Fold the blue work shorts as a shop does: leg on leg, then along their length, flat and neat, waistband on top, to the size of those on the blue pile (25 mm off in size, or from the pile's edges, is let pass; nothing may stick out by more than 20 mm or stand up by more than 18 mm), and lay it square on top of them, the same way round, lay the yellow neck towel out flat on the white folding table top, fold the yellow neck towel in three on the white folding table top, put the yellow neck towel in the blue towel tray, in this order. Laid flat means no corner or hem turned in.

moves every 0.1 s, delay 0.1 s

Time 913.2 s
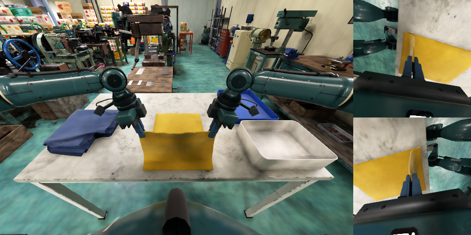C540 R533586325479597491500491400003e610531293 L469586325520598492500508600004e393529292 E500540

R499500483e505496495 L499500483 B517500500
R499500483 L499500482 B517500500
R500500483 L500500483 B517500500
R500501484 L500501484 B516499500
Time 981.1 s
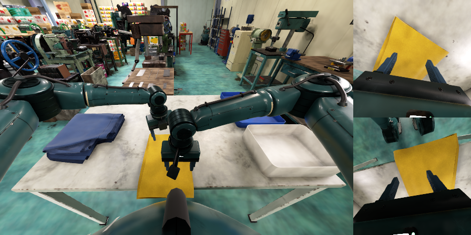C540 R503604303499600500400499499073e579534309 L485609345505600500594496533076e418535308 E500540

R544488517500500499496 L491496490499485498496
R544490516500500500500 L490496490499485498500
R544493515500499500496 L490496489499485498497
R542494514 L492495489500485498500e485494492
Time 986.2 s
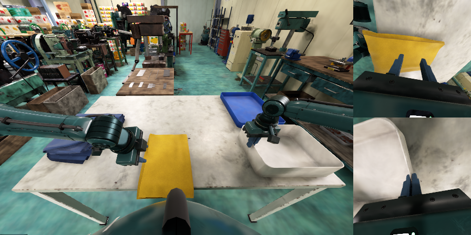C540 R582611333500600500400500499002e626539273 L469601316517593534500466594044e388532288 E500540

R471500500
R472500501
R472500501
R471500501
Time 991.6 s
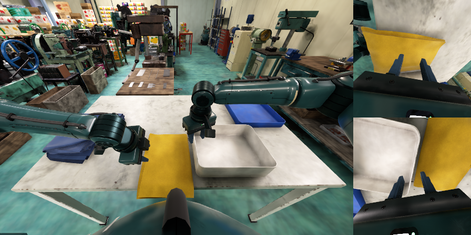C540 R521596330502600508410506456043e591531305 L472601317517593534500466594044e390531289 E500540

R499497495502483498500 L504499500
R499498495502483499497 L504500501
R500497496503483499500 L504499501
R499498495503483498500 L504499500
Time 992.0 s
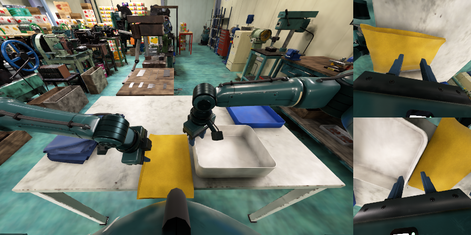C540 R521596328502599513424510436043e592530304 L473601317517593534500466594044e392531291 E500540

R499499495503483498500 L505499500
R499500495504483499500 L505499501
R499501494505483500500 L506499501
R498502493505483501504 L506499500
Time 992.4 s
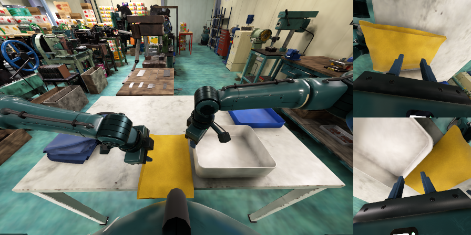C540 R520595326500598518442515420043e593529303 L475601317517593534500466594044e393530293 E500540

R497502492505483501500e508499495 L506499500500500499500
R497503492505484501500 L506498501
R496503492506484501500 L507498501500500499504
R497503492506484501500 L507497501
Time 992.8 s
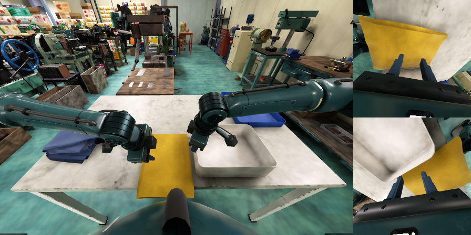C540 R519595323494597525462521410047e596528302 L478599317518592534499466594044e395530294 E500540

R497504492505483501500 L507499501500501499500
R496503492505483501503 L506499501500501499497
R496503493505483501500 L506499501
R496503494506484501496 L505499500500500499500
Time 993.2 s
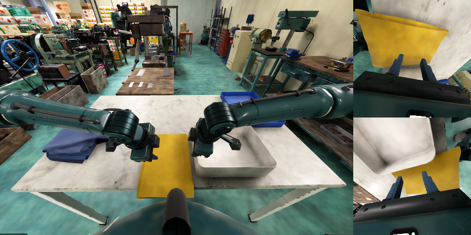C540 R518597319486594530485528405050e599530300 L481598318519592534500466594045e397530295 E500540

R497502494505485501500e507500496 L504499500
R498501496503490501500
L501500500
L500501500500500500504
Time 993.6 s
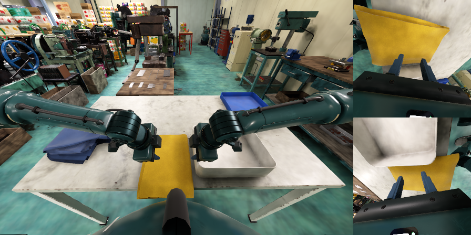C540 R517598317479592533501534406046e602531299 L482599318520592534500466594045e398530296 E500540

hold
hold
L500500500500500500497
hold
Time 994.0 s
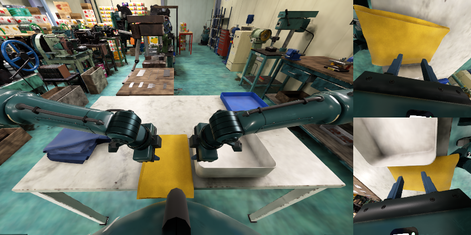C540 R517598317479592533501534406046e602531299 L482599318520592534500466594048e398530296 E500540

hold
hold
B492502500
B479506500
B464511500
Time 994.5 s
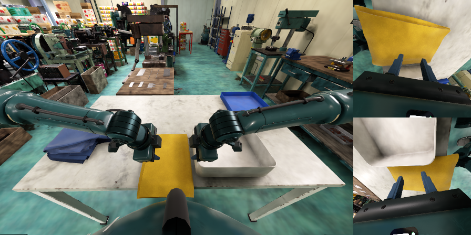C540 R517599317478592532501533406046e602531299 L482599318520592533500466594046e398530297 E500540

B452515501
B444517501
B441518501
B443517500
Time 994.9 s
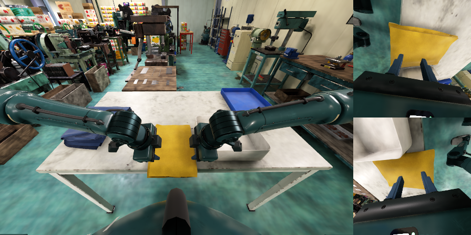C540 R517598317479592533501534406046e603531302 L482599318520592533500466594046e399530300 E500540

B450515500
B460511501
B474507501
hold
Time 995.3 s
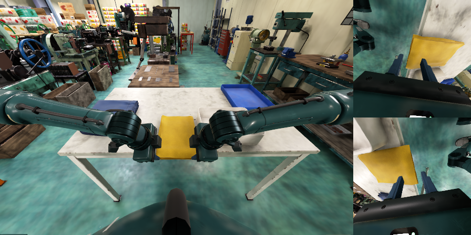C540 R517598318479592533501534406046e603531300 L482599318520592534500465594046e399530299 E500540

hold
hold
hold
hold
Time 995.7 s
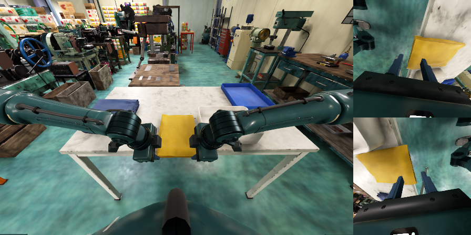C540 R517598317479592533501534406046e602531298 L482599318520592534500466594046e398530296 E500540

hold
hold
R500504500506500500500 L500504501506500500500
R500508501512500500500 L501508501512500500500
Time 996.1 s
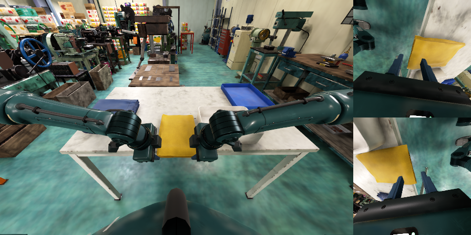C540 R517598318479592533501534406046e602531298 L482599318520592534500465594046e398530296 E500540

R500511501515500500500 L502512501515500500500
R500512502515500500500 L502512502515500500500
R499512501515500500500 L502512502515501500500
R499512501515501500500 L503512502515501500500
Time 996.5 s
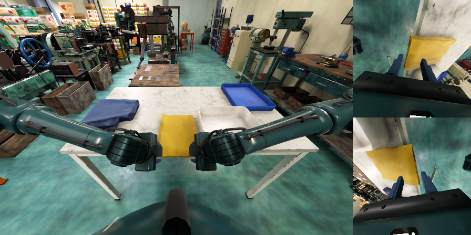C540 R517602318479584549501551414046e600536300 L483603319520584550500449586046e400535299 E500540

R498512501515501500500 L503513502516500500500
R498512502515500500500 L502513502516500500500
R498512502515500500500e487520506 L501512502515500500500e513520506
R499512503515500500500 L501511502514500500504
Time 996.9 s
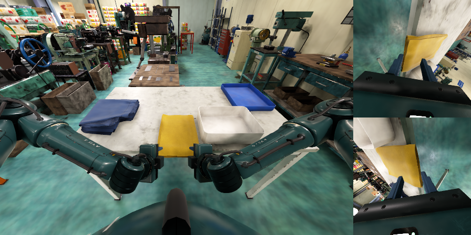C540 R516608319479570568501570428046e596545303 L484609320520569569500429571046e405544301 E500540

R499512502514500500500 L501511502514500500500
R499512502514500500504 L501512502514500500500
R498512502514500500500 L502512503514500500500e509529500
R498512501514500500500 L502513502514500500500e506534495
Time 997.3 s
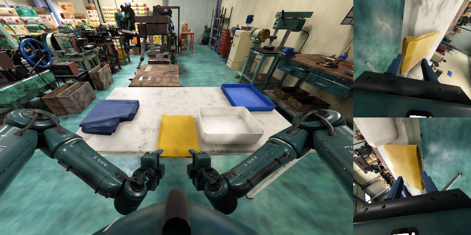C540 R516614319479555581501583444050e591554304 L484614320520554582501417555050e409554303 E500540

R499512502514500500500e495531494 L501513502514500500500e503535491
R499511502514500500500e500533489 L501511501514500500500e502532489
R500514502513500500500e501534487 L501513501513500500503e501532488
R499514502513500500500e500530487 L500513501513500500500e500530486
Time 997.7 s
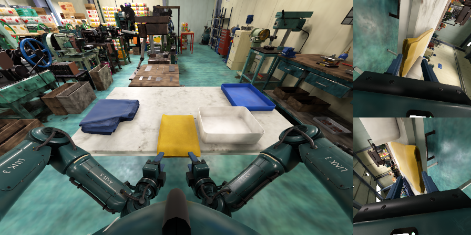C540 R515619320479538590500592462050e588566302 L485618321520537591501407537050e411567300 E500540

R499514502512500500500e500529486 L500514502512500500500e499528485
R499513502512500500500e500527485 L500513503512500500500e499526485
R500512502512500500500e501525485 L501512503512500500500e500524485
R500510502511500500500e501521485 L501509501511500500500e501521486
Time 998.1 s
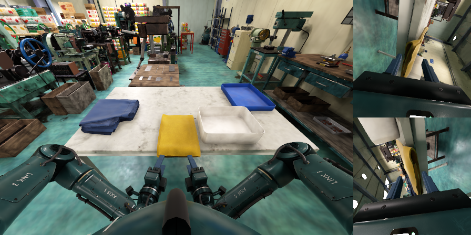C540 R515623321479523595500597476050e588578296 L485623322520522595500403523053e411579294 E500540

R500506500507499500500 L501505500507500500500
R500502500 L500502500503500500503
hold
L500501500500500500497
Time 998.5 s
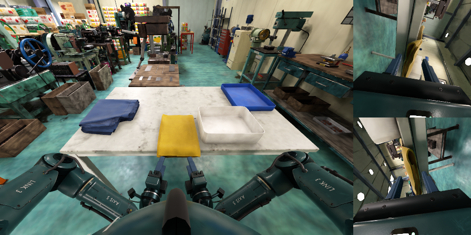C540 R515626321478513597500599487050e588584292 L485626322520512597501401512056e412584290 E500540

hold
hold
hold
R500501505502500500505e500503497 L500500505502500500505e498502497
R500501510504501500510 L501501509504500500511
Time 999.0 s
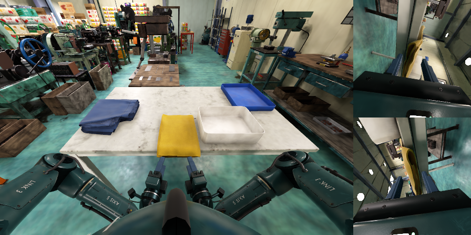C540 R515626321478513597500599487050e588584292 L485626322520512597501401512050e412584290 E500540

R500502512505500500500e501506495 L500502511504500501500e498505495
R498502511505500500500 L501502511504501500500
R499502512503500500500e502505495 L499501512503500500500e497504495
R499500513502500500500 L500500513503500500500
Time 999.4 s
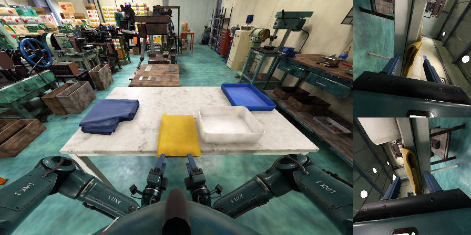C540 R514627326479507597500600493060e589586291 L485626327520506598501400506061e411586289 E500540

R501500514502500500500 L499500513
R500500513 L500500513502500500500
R500500513502500500500 L500500514
R499500512502500500493 L501500513501500500493
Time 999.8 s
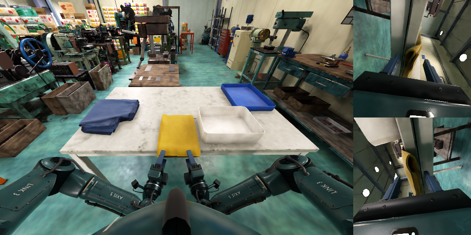C540 R514627331479504598500600496060e589586291 L485626331520504598501400503061e411586289 E500540

R499498508 L500498509
R500496502500500500492 L500496503500500500490
R501495499 L500495499
R501496498500500500495 L500496498500500500495
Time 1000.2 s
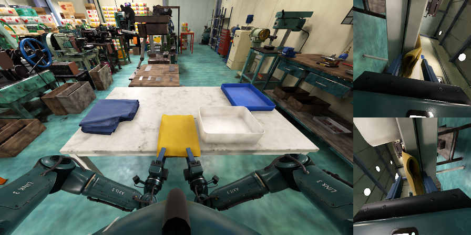C540 R514626335479502598500600498048e589585291 L485626336519502598501400502048e411585289 E500540

R500496497 L499496498
R500497497500500500495 L500497498501500500495
R500497498 L500497498
R500496499500500500496 L500497498500500500496
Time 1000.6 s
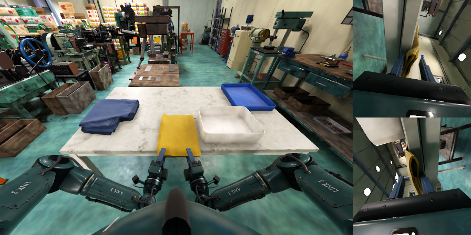C540 R514625334479502598500600498038e589585291 L485624335519502598501400502038e411585289 E500540

R500496499 L500496499
R500497499 L500496499
hold
hold
